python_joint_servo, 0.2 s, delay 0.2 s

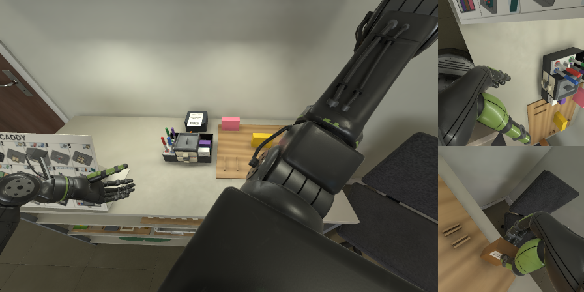R joints 19 127 -109 103 54 -22 147, -84 -705 112, 0 0 -100, -60 -80 0, 20, tips 15 28 124, 24 63 126, 6 63 125, -10 40 64, -21 39 57. L joints 63 10 -65 74 92 -72 110, 463 -145 183, -43 -88 -20, -28 -8 96, 96, tips 15 12 123, 21 -106 124, 4 -106 125, -13 -107 122, -28 -104 102. Torso joints 452. Base. Head -58 47. Camera 63 -72 621, 36 -58 -73, -85 -53 0
right.servo_j([0.329, 2.215, -1.909, 1.802, 0.939, -0.382, 2.566])
right.gripper.move(0.020)
right.move_thumb(0.015, 0.028, 0.124)
right.move_index(0.024, 0.063, 0.126)
right.move_middle(0.006, 0.063, 0.125)
right.move_ring(-0.010, 0.040, 0.064)
right.move_little(-0.021, 0.039, 0.057)
left.servo_j([1.106, 0.177, -1.130, 1.294, 1.607, -1.264, 1.913])
left.gripper.move(0.096)
left.move_thumb(0.015, 0.012, 0.123)
left.move_index(0.021, -0.106, 0.124)
left.move_middle(0.004, -0.106, 0.125)
left.move_ring(-0.013, -0.107, 0.122)
left.move_little(-0.028, -0.104, 0.102)
torso.move(0.452)
base.move(0.000, 0.000, 0.000)
head.move(-1.012, 0.821)

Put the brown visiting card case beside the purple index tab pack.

right.servo_j([0.202, 2.298, -1.855, 1.837, 1.057, -0.297, 2.484])
right.gripper.move(0.005)
right.move_thumb(0.016, 0.044, 0.119)
right.move_index(0.022, 0.053, 0.123)
right.move_middle(0.006, 0.054, 0.122)
right.move_ring(-0.010, 0.040, 0.059)
right.move_little(-0.020, 0.040, 0.054)
left.servo_j([1.105, 0.176, -1.131, 1.293, 1.605, -1.263, 1.912])
torso.move(0.453)
